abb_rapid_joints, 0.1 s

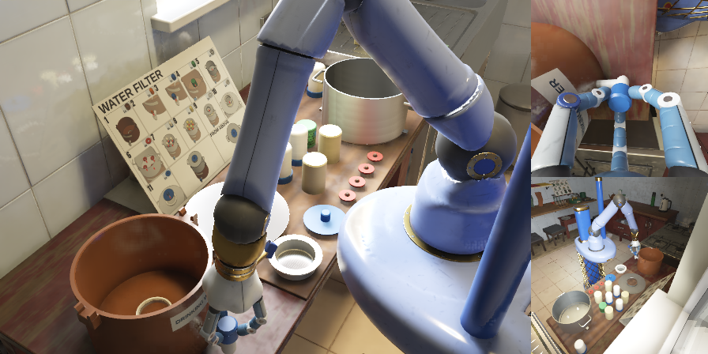R joints -39 36 29 125 -54 25 -44, 252 349 97, 12 8 -99, -91 41 -8, 30, tips 0 -22 146, 20 11 146, -19 12 146. Torso joints 585. Base. Camera -144 671 805, 54 -57 -62, -73 -68 -1
MoveAbsJ [-39.1,35.6,28.5,125.3,-54.3,24.9,-43.8], vmax, fine, tool0;
g_MoveTo 29.6;
Set_thumb [0.0,-22.5,146.4];
Set_index [20.5,11.2,145.8];
Set_middle [-19.1,12.1,146.1];
Set_torso [584.6];
Set_base [0.0,0.0,0.0];

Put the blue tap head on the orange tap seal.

MoveAbsJ [-39.3,35.9,28.1,125.3,-54.7,24.5,-43.5], vmax, fine, tool0;
g_MoveTo 14.3;
Set_thumb [-1.0,-11.4,142.3];
Set_index [8.0,3.7,139.8];
Set_middle [-5.2,2.7,139.1];
Set_base [0.0,0.1,0.0];
